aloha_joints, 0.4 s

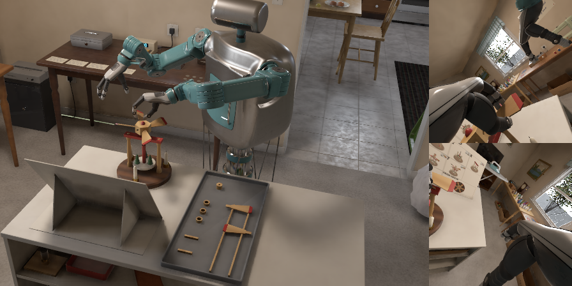R joints 41 44 -16 121 42 -101 33, 484 -295 230, 0 0 -100, 100 0 0, 96, tips 15 -12 123, 21 106 124, 4 106 125. L joints 100 5 -111 117 15 -85 111, 464 -86 221, 51 -17 -84, -80 26 -53, 26, tips 15 -26 124, 21 -68 125, 4 -67 126. Torso joints 357. Base. Camera 1205 1465 1157, -50 -69 -53, -83 56 6
[1.742, 0.093, -1.942, 2.035, 0.263, -1.491, 1.934, 0.28, 0.015, -0.026, 0.124, 0.021, -0.068, 0.125, 0.004, -0.067, 0.126, 0.718, 0.767, -0.282, 2.117, 0.740, -1.767, 0.572, 1.00, 0.015, -0.012, 0.123, 0.021, 0.106, 0.124, 0.004, 0.106, 0.125, 0.357, 0.000, 0.000, 0.000]

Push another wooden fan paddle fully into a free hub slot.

[1.762, 0.100, -1.957, 2.048, 0.271, -1.520, 1.953, 0.12, 0.016, -0.034, 0.122, 0.020, -0.061, 0.124, 0.004, -0.067, 0.126, 0.728, 0.767, -0.279, 2.118, 0.746, -1.775, 0.572, 1.00, 0.015, -0.012, 0.123, 0.021, 0.106, 0.124, 0.004, 0.106, 0.125, 0.353, 0.000, 0.000, 0.000]
